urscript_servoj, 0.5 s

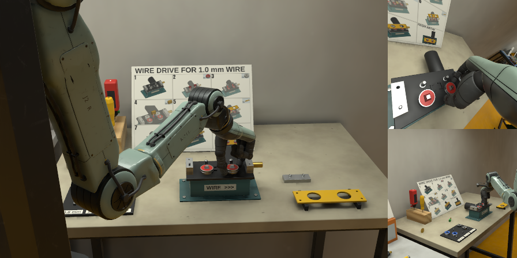R joints 17 4 104 -6 -72 10, 586 -155 92, 0 1 -100, 89 -46 0, 26, tips 19 26 149, 20 87 150, 8 53 78, -14 51 70. Torso joints 789. Base. Camera -461 -428 699, 85 31 -42, 34 -94 -1
servoj([0.2946, 0.0767, 1.8123, -0.1085, -1.2548, 0.1797])
rq_move(198)
set_thumb([0.019, 0.026, 0.149])
set_index([0.020, 0.087, 0.150])
set_middle([0.008, 0.053, 0.078])
set_ring([-0.014, 0.051, 0.070])
set_torso([0.789])
set_base([0.000, 0.000, 0.0000])

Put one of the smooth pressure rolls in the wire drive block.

servoj([0.2630, 0.0913, 1.9526, -0.1236, -1.4115, 0.1910])
rq_move(196)
set_thumb([0.019, 0.025, 0.149])
set_index([0.020, 0.088, 0.150])
set_middle([0.008, 0.052, 0.089])
set_ring([-0.014, 0.048, 0.079])
